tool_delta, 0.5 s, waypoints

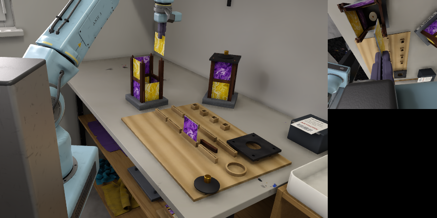R -3 204 1139, -3 100 7, 85 -1 52, 1. Base. Camera 504, 1 42 91, 100 -3 0

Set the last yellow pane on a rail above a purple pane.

R531505514500500500499 B500500500
